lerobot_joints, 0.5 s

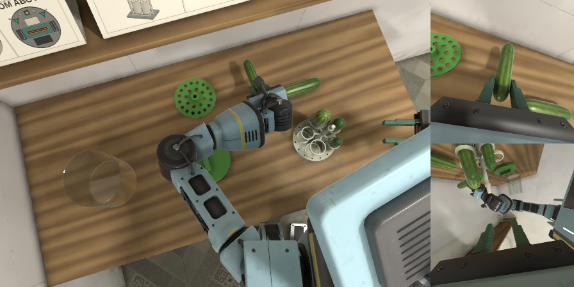R joints 57 64 -47 128 135 -35 -66, 378 -104 269, 7 99 -14, -100 7 0, 38. L joints 92 40 -94 108 27 -79 -81, 570 210 83, 65 18 -73, 34 -94 7, 31. Torso joints 454. Base. Camera 184 353 1118, 19 0 -98, 0 -100 0
{"right_j1.pos": 57.2, "right_j2.pos": 64.0, "right_j3.pos": -46.8, "right_j4.pos": 128.0, "right_j5.pos": 134.6, "right_j6.pos": -35.1, "right_j7.pos": -65.7, "right_grip.pos": 34, "left_j1.pos": 91.5, "left_j2.pos": 40.4, "left_j3.pos": -93.5, "left_j4.pos": 108.2, "left_j5.pos": 27.4, "left_j6.pos": -79.4, "left_j7.pos": -80.6, "left_grip.pos": 28, "t1.pos": 454.3, "forward.pos": 0.0, "left.pos": 0.0, "turn_left.pos": 0.0}

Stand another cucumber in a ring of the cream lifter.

{"right_j1.pos": 57.1, "right_j2.pos": 64.0, "right_j3.pos": -46.8, "right_j4.pos": 128.0, "right_j5.pos": 134.6, "right_j6.pos": -35.1, "right_j7.pos": -65.7, "right_grip.pos": 34, "left_j1.pos": 92.5, "left_j2.pos": 46.3, "left_j3.pos": -77.9, "left_j4.pos": 118.6, "left_j5.pos": 52.8, "left_j6.pos": -78.8, "left_j7.pos": -61.7, "left_grip.pos": 23, "t1.pos": 454.5, "forward.pos": -0.1, "left.pos": 0.0, "turn_left.pos": 0.0}
